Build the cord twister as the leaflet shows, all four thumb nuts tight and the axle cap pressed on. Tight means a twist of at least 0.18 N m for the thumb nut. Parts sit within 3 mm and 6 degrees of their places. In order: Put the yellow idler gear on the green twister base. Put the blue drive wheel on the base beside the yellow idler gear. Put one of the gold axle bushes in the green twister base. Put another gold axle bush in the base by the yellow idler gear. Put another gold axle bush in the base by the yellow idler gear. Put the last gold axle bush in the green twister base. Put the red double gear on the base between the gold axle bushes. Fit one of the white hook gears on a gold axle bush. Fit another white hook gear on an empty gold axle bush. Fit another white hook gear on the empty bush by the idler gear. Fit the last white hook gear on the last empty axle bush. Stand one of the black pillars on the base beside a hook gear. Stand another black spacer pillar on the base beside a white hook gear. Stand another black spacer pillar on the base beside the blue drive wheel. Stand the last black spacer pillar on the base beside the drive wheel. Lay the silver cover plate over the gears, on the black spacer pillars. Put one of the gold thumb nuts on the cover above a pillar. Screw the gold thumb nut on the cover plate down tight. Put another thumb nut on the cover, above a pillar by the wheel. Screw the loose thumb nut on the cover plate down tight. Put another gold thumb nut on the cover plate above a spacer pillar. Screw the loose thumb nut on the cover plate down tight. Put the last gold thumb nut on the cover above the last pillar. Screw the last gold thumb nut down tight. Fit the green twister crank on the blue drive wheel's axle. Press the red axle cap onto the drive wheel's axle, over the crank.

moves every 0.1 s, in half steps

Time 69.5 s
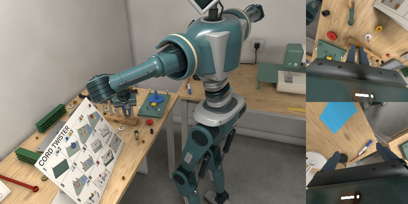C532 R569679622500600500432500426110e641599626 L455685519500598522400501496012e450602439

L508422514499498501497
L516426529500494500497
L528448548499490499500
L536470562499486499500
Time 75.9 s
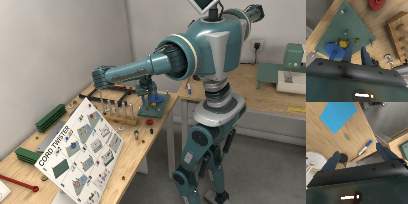C532 R569679622500600500432500426110e641599626 L479694556494598520405501469025e441616487

L507484431493480498500
L509496418492476497500e497494446
L509504415493474495500e500494443
L508506417493476495500e504498436
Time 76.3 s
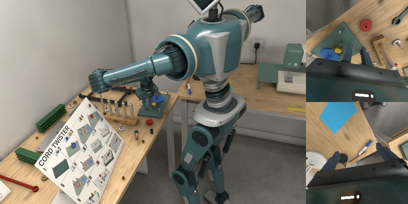C532 R569679621500600500432500426110e641600626 L480692540493599514412501453025e440614476

L505508417492476494500e508498432
L501508415492476494500e513492426
L495506415493478495500
L492508415493478495500
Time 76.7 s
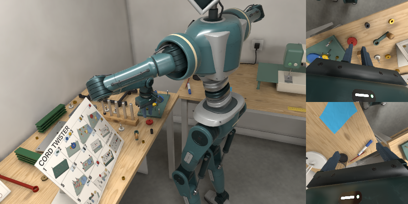C532 R569679622500600500432500426110e641599626 L480693521495600508422501438025e443613459

L488512416493480495500
L485512422496482496500
L482512427496482496500
R500500500 L484510436496484496500
